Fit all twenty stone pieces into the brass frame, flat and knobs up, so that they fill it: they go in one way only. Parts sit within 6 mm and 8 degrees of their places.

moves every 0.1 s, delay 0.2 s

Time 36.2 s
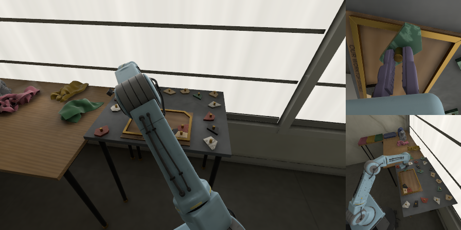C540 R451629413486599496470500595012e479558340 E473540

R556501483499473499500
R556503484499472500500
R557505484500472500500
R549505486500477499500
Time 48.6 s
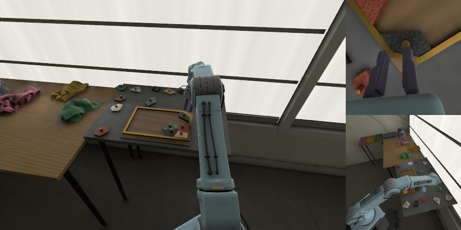C540 R520635422474588461416500554021e528568363 E473540

R551504500520497488500
R540507500517498490500
R529508500512498492500
R514505501506499496500
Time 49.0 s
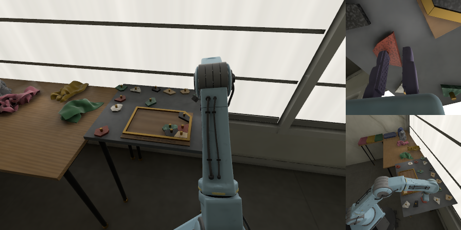C540 R543635422493599488413500549021e530554354 E473540

hold
hold
hold
R500509501
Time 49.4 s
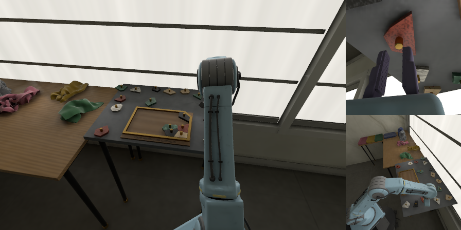C540 R550637422500600500412500548021e531551351 E473540

R500517502501500500500
R500518501
R501511499
R501507499
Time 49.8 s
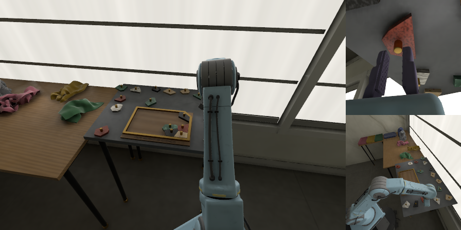C540 R550641422500600500412500548021e531552352 E473540

R501504500500500500486
hold
hold
hold
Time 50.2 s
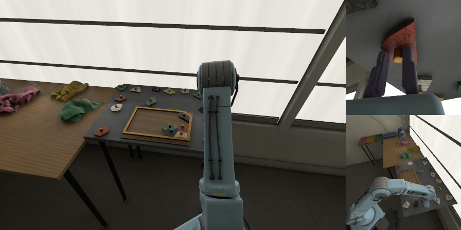C540 R551645422500600501412500548021e531554353 E473540

hold
hold
hold
hold
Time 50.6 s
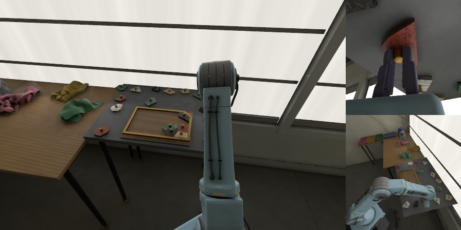C540 R551645422500600501412500548012e531554353 E473540

hold
R500499500
R500495500
R500483500
R498471499500498500500
R488469495500490500500
R476475490500480500500
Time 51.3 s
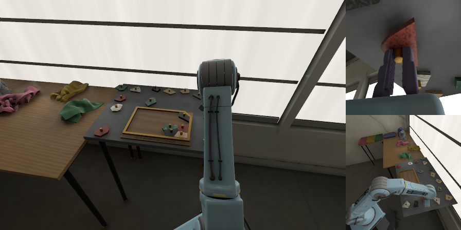C540 R550638422500600501412500547012e531551351 E473540

R463484484499470500500
R453490480500462500500
R447495478500458500500
R449497478500459500500
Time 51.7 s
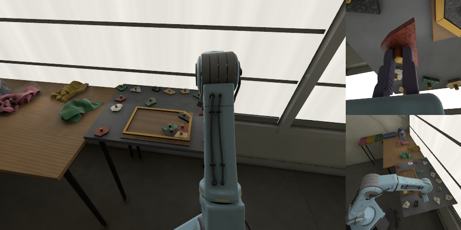C540 R538631417500600500401500514012e528545345 E473540

R450498479500459500500
R449498478500458500500
R448501478500458500500
R449503479500458500500
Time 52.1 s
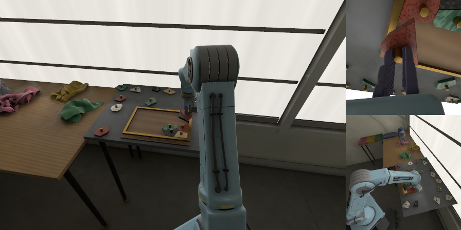C540 R516629407500600501412500453012e523538337 E473540

R450504479500458500500
R452504480500460500500
R461504483500467500500
R471505487500475500500
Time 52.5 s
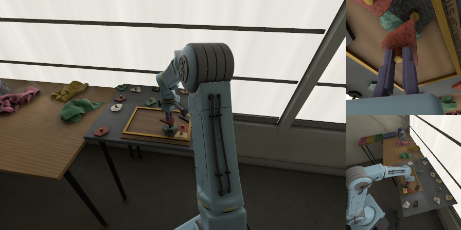C540 R494631398500600500458500409012e518536334 E473540

R483514492500485501500
R493522497500494501500
R499518499
hold
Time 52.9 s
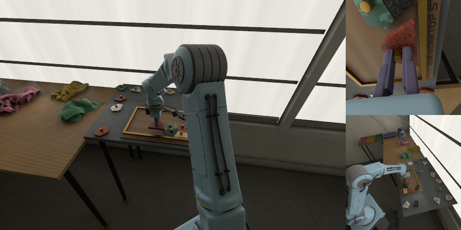C540 R483635393500600500489500401012e515537334 E473540

hold
hold
R501500500
R501501498
R501502497
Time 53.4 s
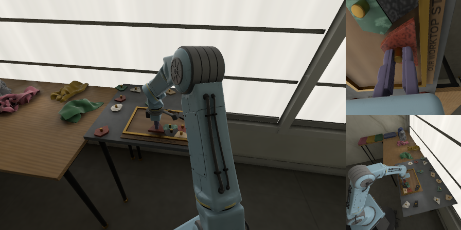C540 R483638393499600500489500401012e514538336 E473540

R500503498
R500505499
R500506500
R501505499
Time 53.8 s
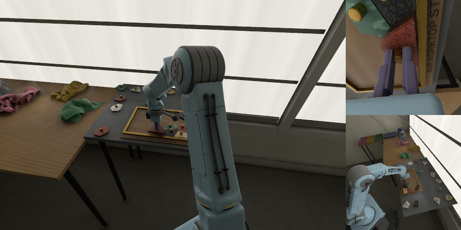C540 R483639392499600500489500401012e514538336 E473540

R503504498
R503503498
R503502498
R502502498
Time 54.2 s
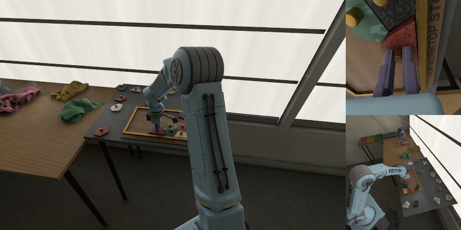C540 R483642392499600500489500401012e514539336 E473540

R501502499
hold
hold
R499501500500500500514
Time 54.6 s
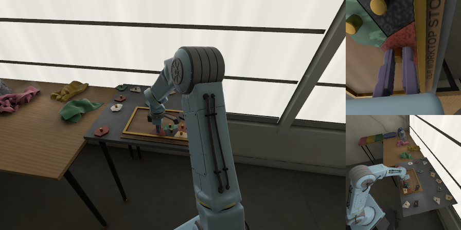C540 R484643391499600500489500401012e515539337 E473540

R499501500500500500509
hold
hold
hold
